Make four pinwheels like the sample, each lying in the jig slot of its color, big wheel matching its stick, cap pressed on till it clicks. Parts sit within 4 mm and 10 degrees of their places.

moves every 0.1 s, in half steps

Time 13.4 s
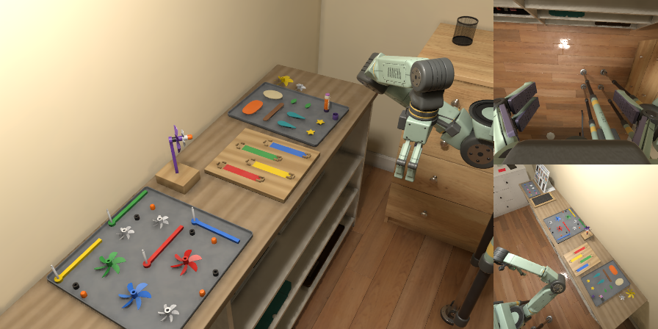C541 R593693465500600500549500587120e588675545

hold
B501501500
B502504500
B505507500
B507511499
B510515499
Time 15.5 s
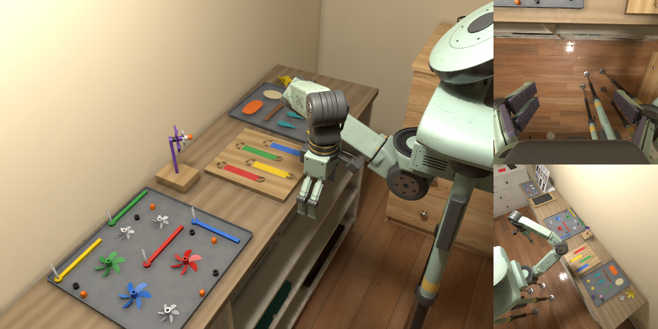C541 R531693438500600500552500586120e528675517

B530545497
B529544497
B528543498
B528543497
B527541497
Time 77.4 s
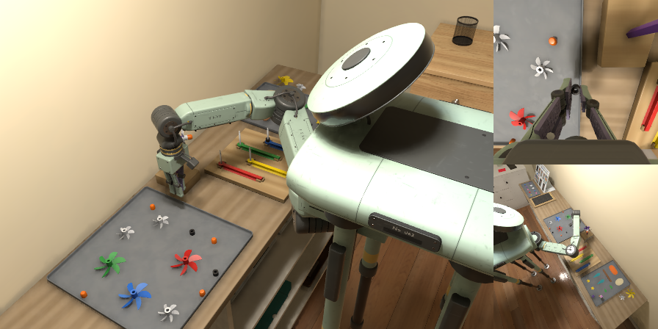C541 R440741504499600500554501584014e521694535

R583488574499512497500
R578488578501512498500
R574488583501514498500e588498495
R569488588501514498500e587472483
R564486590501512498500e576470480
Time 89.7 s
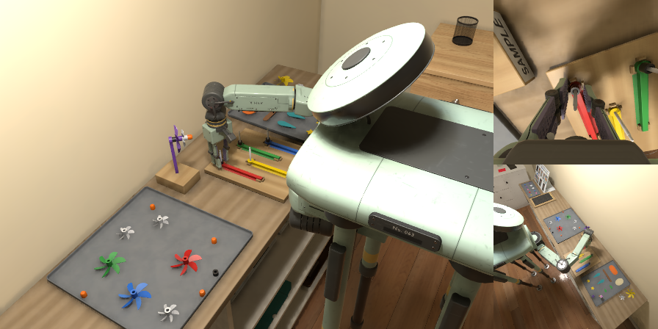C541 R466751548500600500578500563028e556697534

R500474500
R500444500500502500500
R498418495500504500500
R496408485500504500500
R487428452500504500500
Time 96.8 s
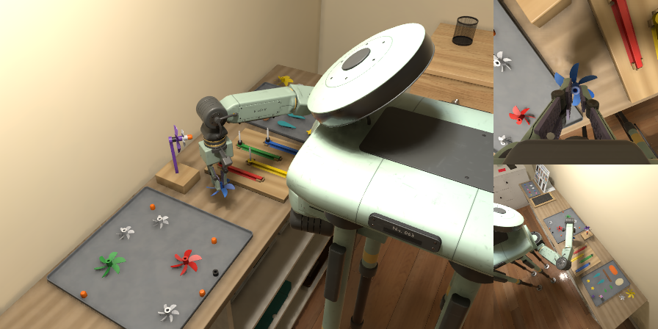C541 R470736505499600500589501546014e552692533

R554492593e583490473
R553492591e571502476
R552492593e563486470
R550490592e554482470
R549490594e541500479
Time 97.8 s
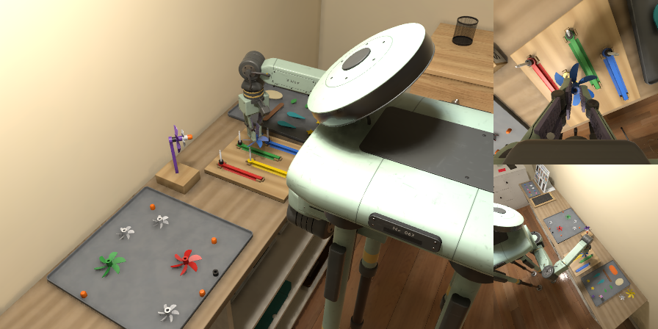C541 R498731556499600499589501546014e579688521

R545498594
R544500591
R533508571
R524514549
R511510525
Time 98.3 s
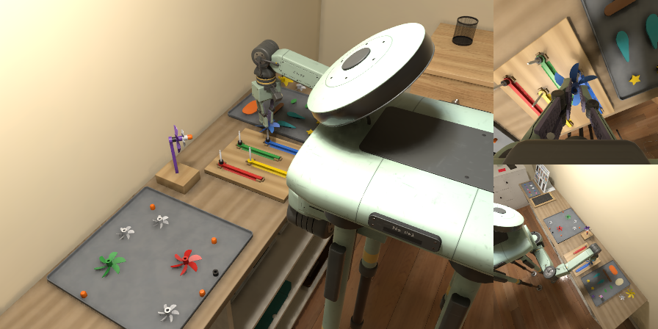C541 R507732575500600499589501546014e578691523

hold
R497500501
hold
R500502500
R498512499
R498522499
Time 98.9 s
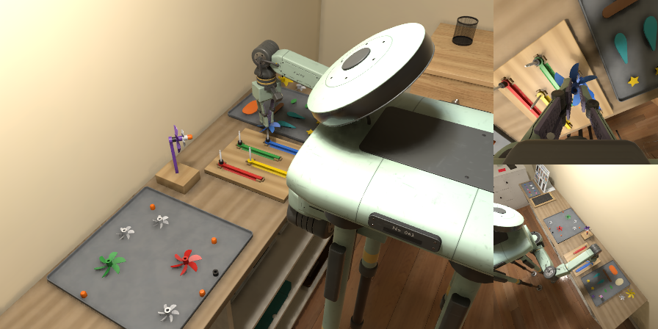C541 R507733576500600500589500546014e578692523

R498530499
R500532500
R500538500
R500542500
R500536500
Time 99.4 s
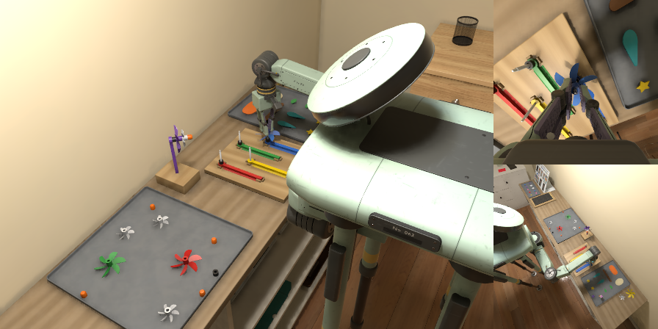C541 R507743576500600500589500546014e579697524

R502524501
R500512500
hold
hold
R500502500500500500514
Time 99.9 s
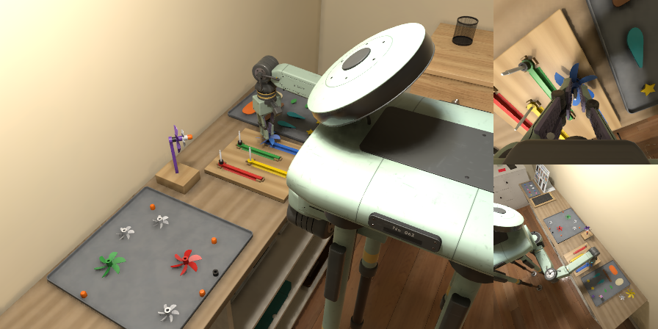C541 R507746576500600500589500546014e580698524

hold
hold
hold
hold
hold
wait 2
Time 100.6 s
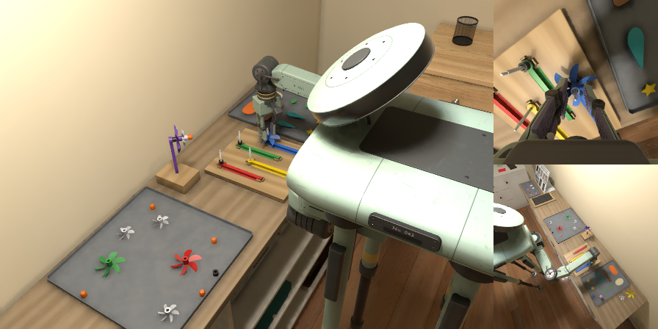C541 R507746576500600500589500546028e580699524

R500474500
R496446498
R489422486
R476420471
R457438449
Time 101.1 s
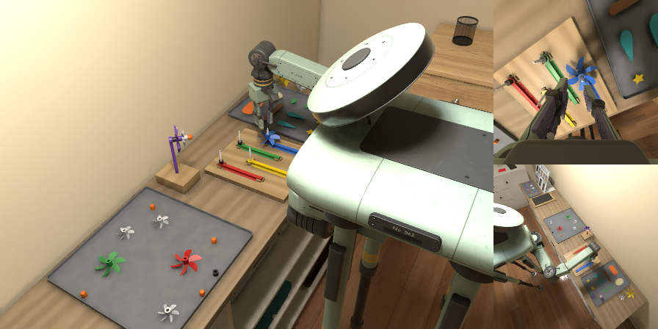C541 R503730571500600500589500546028e577691523

R440462430e480468500
R432486418e479476503
R431498417e477484507
R431506417e471488511
R431510417e465490513
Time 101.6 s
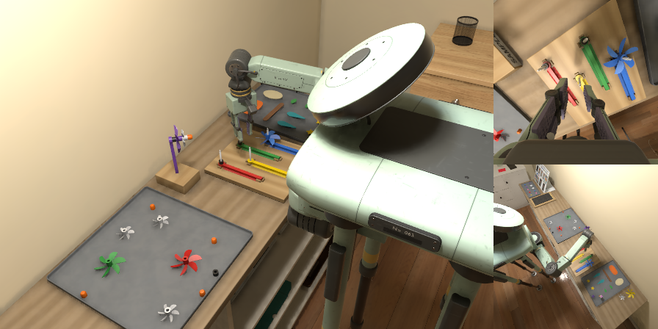C541 R485728549500600501589499546028e571685524

R431514417e460490515
R432514420e456488515
R431514417
R432512420
R429512421
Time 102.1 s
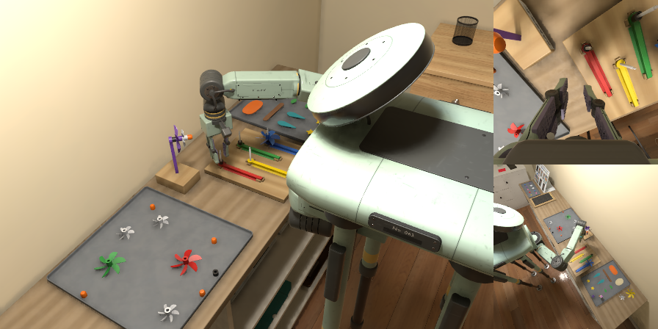C541 R466731527500600500589499546028e558681528

R429512421
R427514420e419514522
R429512421e414518519
R426514421
R426512421
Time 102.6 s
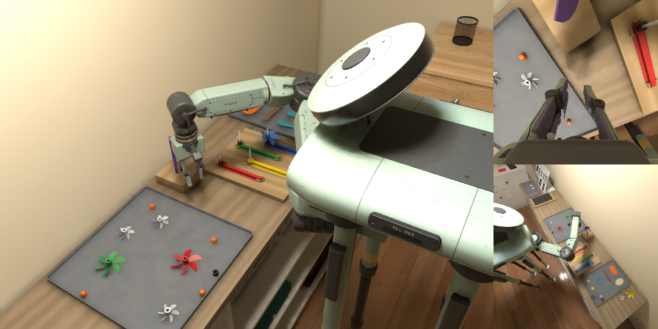C541 R447735506500600500589499546028e535682532

R426512421
R425512423e400524497
R425512423e398528492
R426512426
R427512424
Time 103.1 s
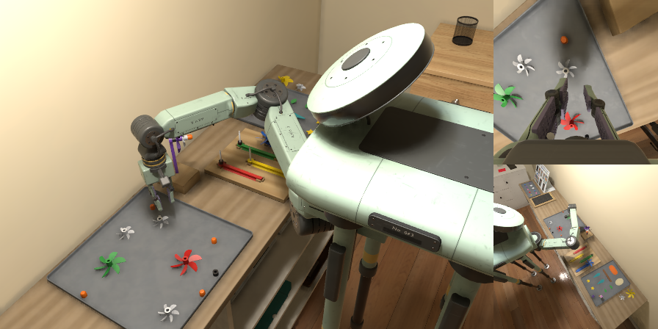C541 R427738485501600500589499546028e508684529

R424512421
R424514422
R425514425
R425514423
R427514424
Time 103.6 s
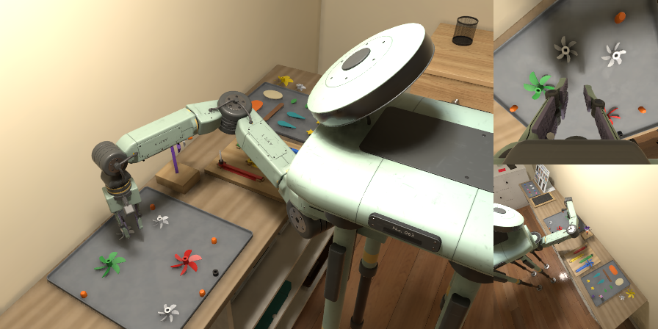C541 R406742464501600500589499546028e482685517

R426518426
R431520430
R444522445
R462524463
R481514484
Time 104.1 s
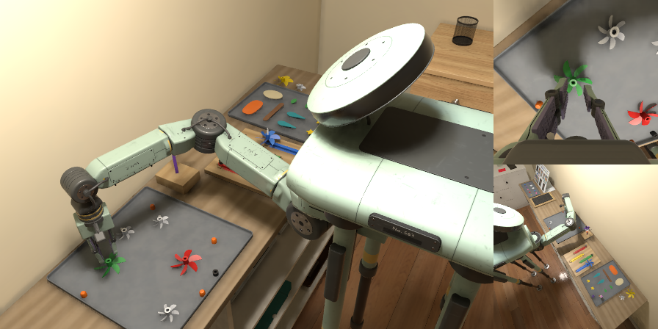C541 R392747448501600500589499546028e465689502

R495504497
hold
R500500500
R500504500
R499516502
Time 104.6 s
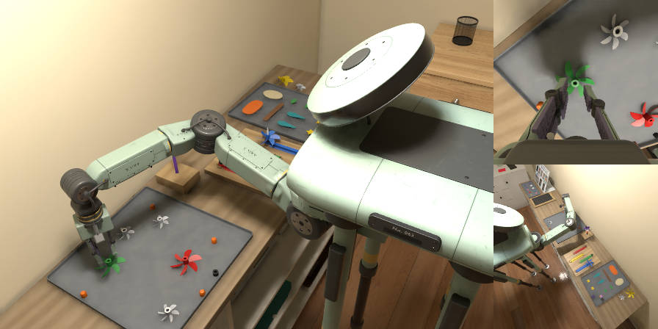C541 R391748449500600500589500546028e465689501

R497530501
R497536501
R500530500
R500516500
R500506500
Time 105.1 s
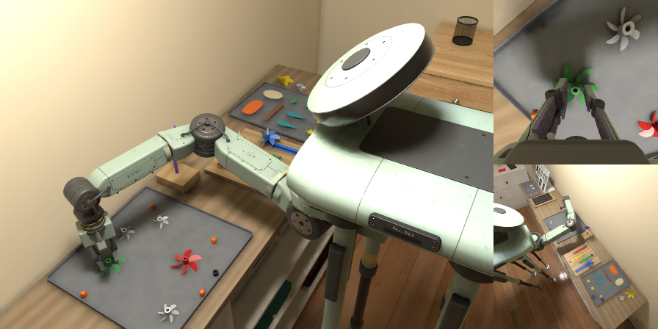C541 R391755449500600500589500546028e464693502

hold
R500500500500500500472
hold
hold
hold
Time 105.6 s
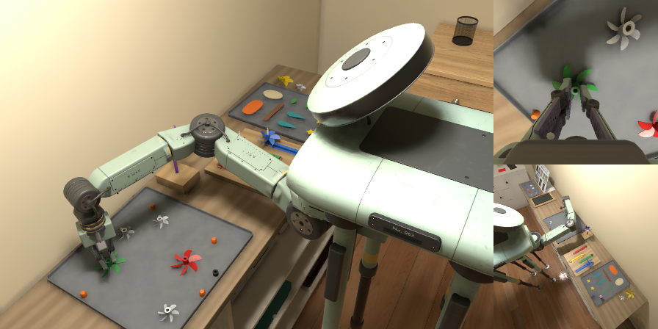C541 R391755449500600500589500546014e464693502

hold
hold
hold
hold
hold
hold
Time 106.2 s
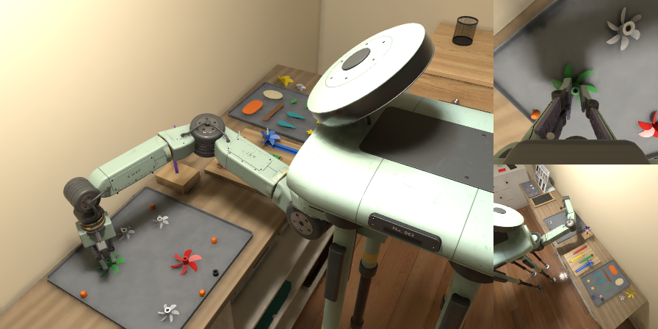C541 R391755449500600500589500546013e464693502

R510482511
R522464524
R543460544
R561466564
R572474573
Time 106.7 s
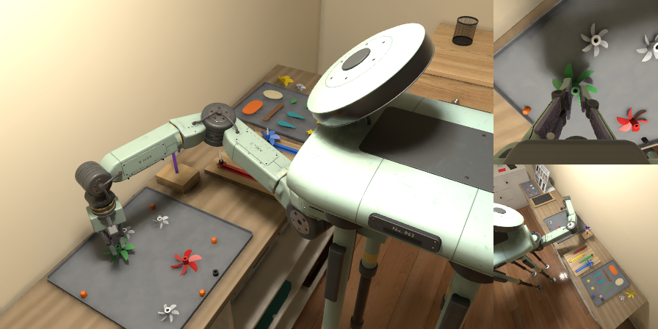C541 R400748458499600500589501546013e474688511

R575478575
R575482577
R575484577
R575484577
R575484577
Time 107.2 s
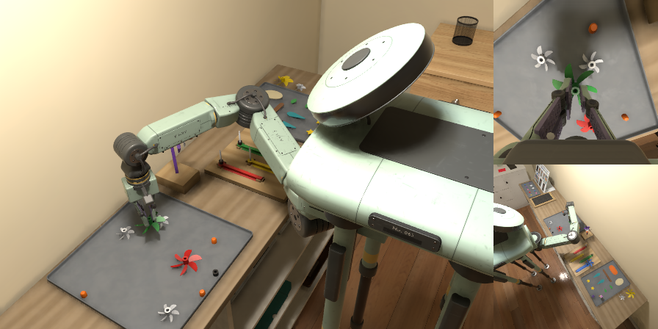C541 R420742478499600500589501546013e497686526

R575484577
R574484574
R573484576e596494521
R574484579e596498516
R573484580
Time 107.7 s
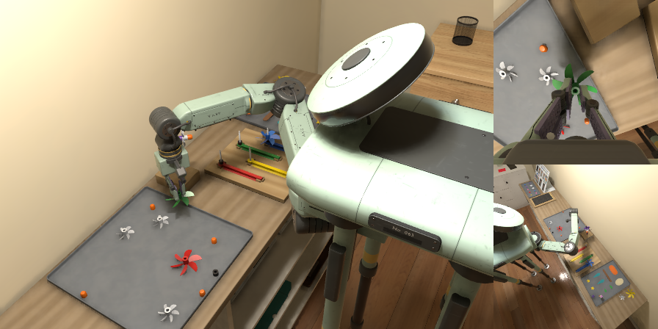C541 R440738499499600500589501546013e523685533

R570484581
R567484584
R563484587
R558484589
R557484591
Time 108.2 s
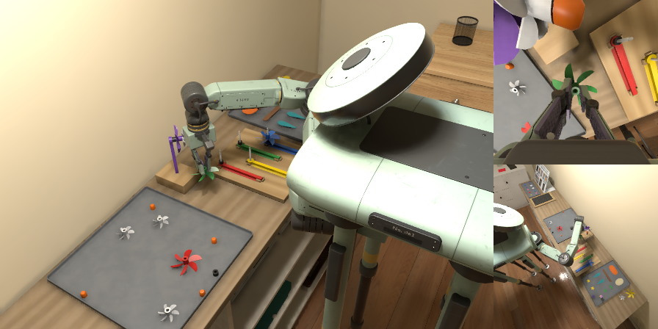C541 R457733521499600500589501546013e546689534

R554484592
R549484594
R547484597e538482485
R544484595e531468481
R542484595e521482488
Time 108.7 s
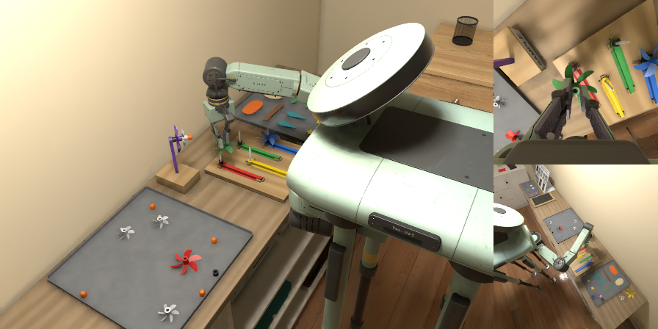C541 R471729547500600499589500546013e558687530

R541490596e513498495
R539500596
R538508593
R528520568
R517530543
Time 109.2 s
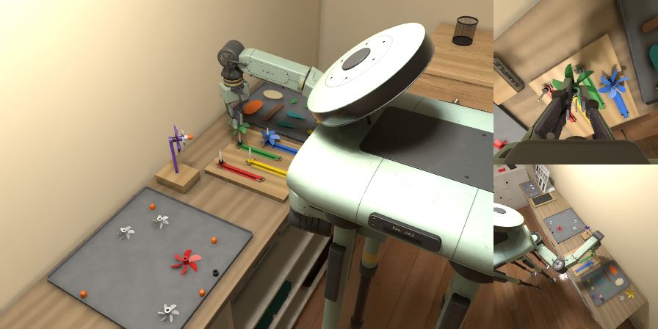C541 R481729571500600499589501546013e560689531

R507524519
hold
hold
hold
R497510501
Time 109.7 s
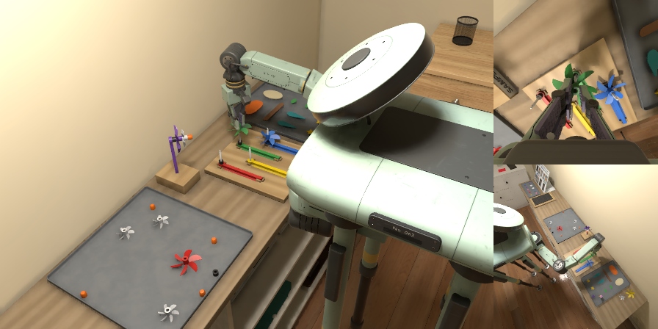C541 R482732573500600500589500546013e560691531

R497522501
R498530499
R500534500
R500540500
R500542500
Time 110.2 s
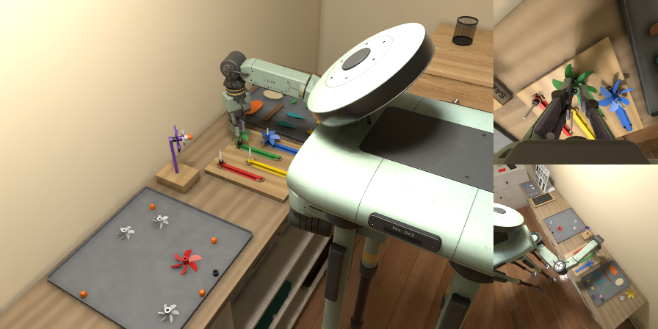C541 R482741573500600500589500546013e561695532

R500534500
R500524500
R500512500
hold
hold
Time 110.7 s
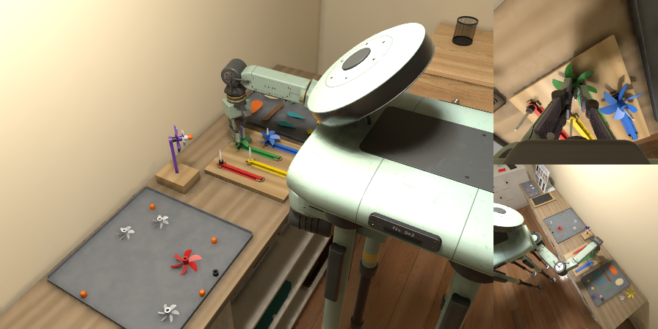C541 R482746573500600500589500546013e562698532

R500500500500500500515
hold
hold
R500500500
hold
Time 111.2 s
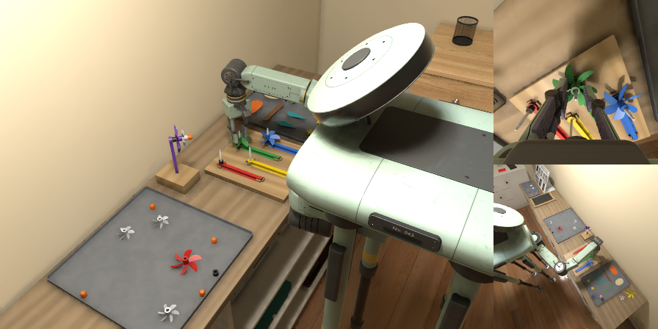C541 R482746573500600500589500546028e562698532

hold
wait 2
R500476500
R499450497
R498428486
R496424467
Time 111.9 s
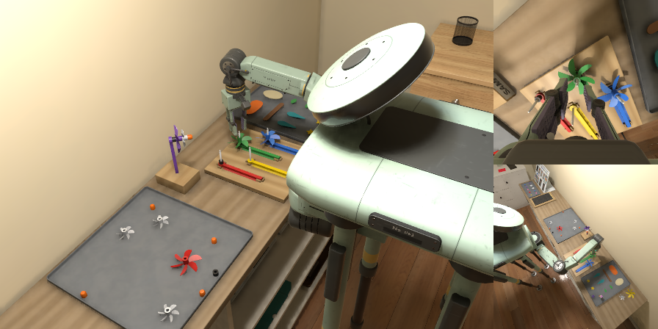C541 R482734571500600500589500546028e561693531

R490452436
R487484410
R487504399
R486510397
R486512397
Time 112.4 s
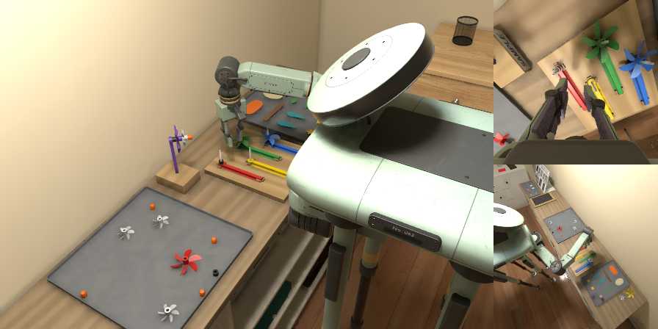C541 R478731546500600501589500546028e565689528

R486512397
R484514398e497488496
R482514397e490484498
R478512397
R475512398
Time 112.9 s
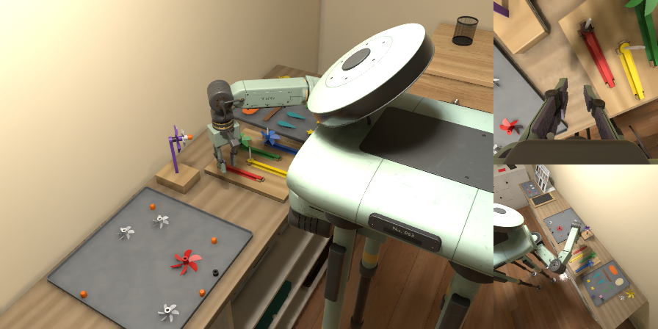C541 R473735519500600501589499546028e563685528

R473514401
R470514398
R470512400e438496515
R466512402e424508520
R463514403e416500514
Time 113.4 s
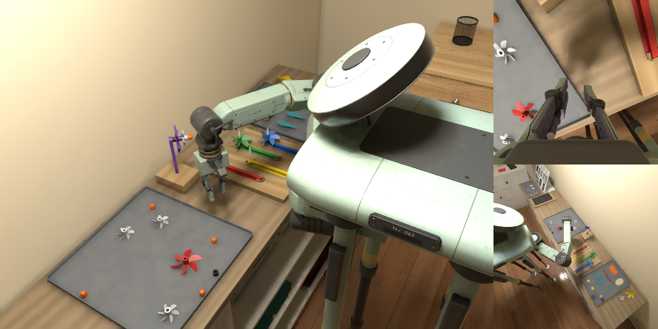C541 R465738492500600501589500546028e548683531

R461514404e406504511
R458512405e394512510
R457512407
R457514407e390504490
R457514407e383518485
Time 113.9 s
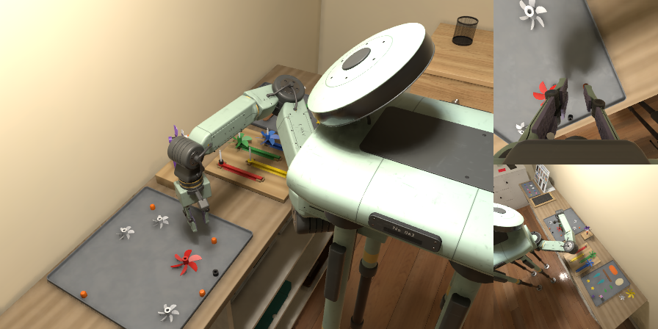C541 R454742466500600501589499546028e519683531

R456514409
R458516414
R470522433
R480526458
R491518481
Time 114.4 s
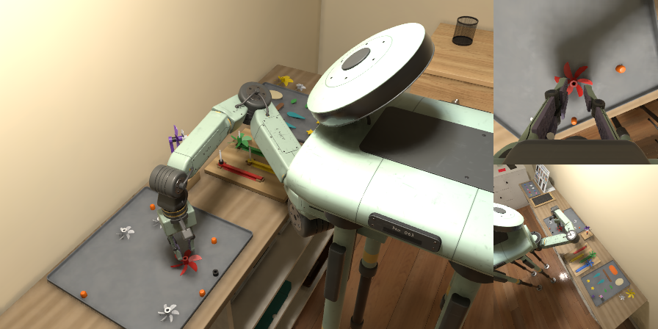C541 R445747448501600500589499546028e496683524

hold
R500500500
hold
R499502502
R499516502
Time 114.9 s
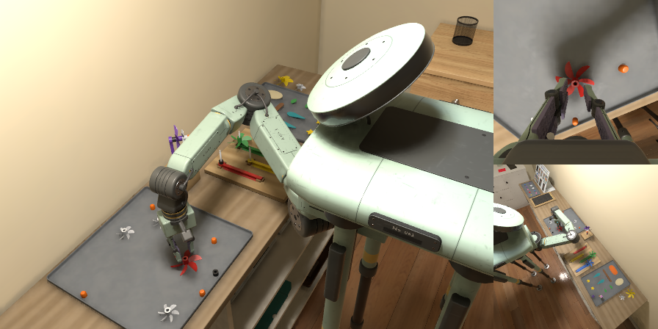C541 R445748448500600500589500546028e495683524

R498530499
R498536499
R500530500
R502516501
hold
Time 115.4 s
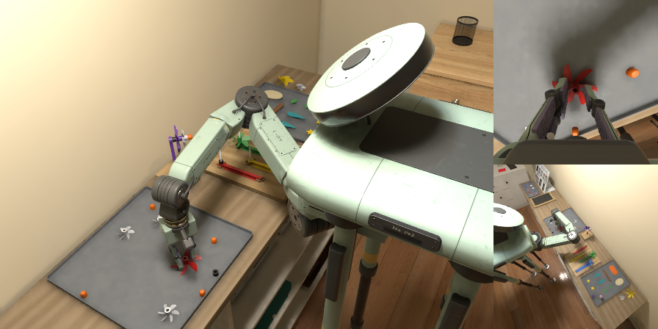C541 R445755448500600500589500546028e494686524

hold
R500500500500500500472
hold
hold
hold
hold
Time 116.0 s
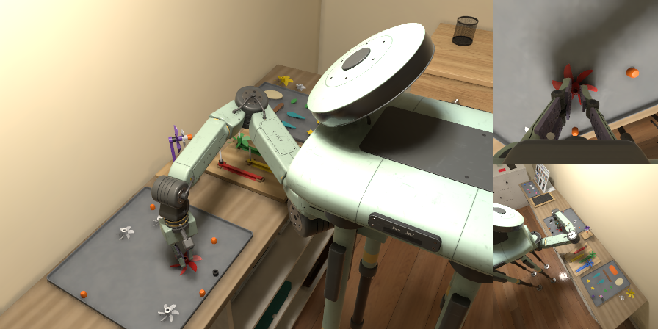C541 R445755448500600500589500546014e494686524

hold
hold
hold
hold
hold
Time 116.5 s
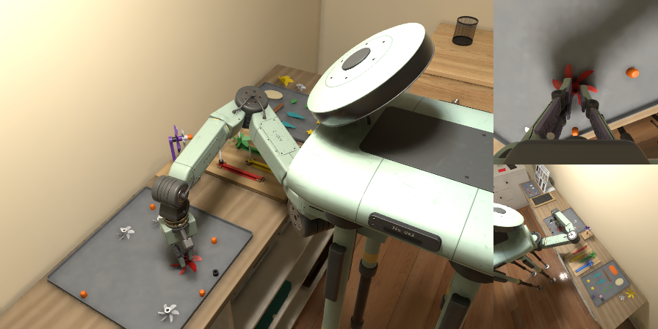C541 R445755448500600500589500546013e494686524

R502482514
R505462531
R513458561
R519466586
R522470601
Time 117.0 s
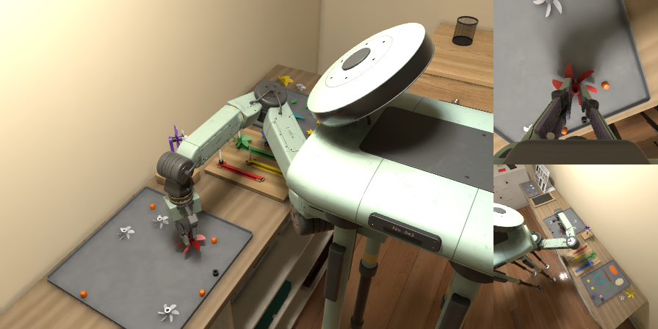C541 R448747461499600500589501546013e507686529

R522474605
R522478603
R522480603
R523480608
R521478607
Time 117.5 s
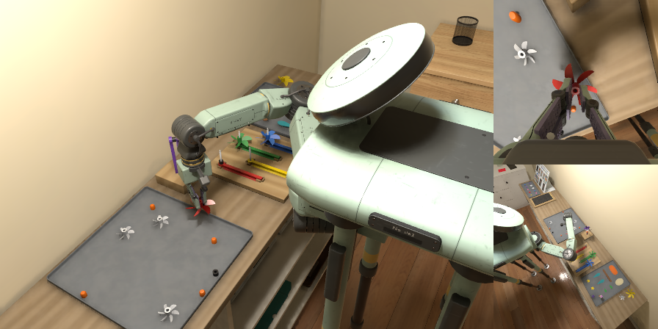C541 R454740492500600499589501546013e531690535

R522480605
R522480605
R522480603e555486490
R522480605e554466483
R522480603
